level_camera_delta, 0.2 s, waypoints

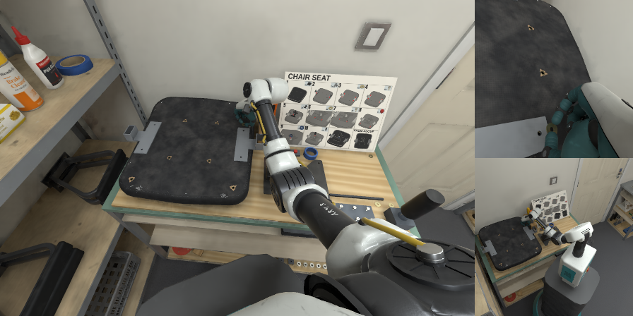R 31 549 613, 0 100 0, -70 0 71, 4, tips 18 32 107, 19 59 109, 7 44 65, -10 43 58, -22 41 53. Base. Head -20 50. Camera 677, 0 78 63, 100 0 0

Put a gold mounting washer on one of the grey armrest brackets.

R500506499500500500496t500503497i501495497m500500500r500500500l500500500 B500500500
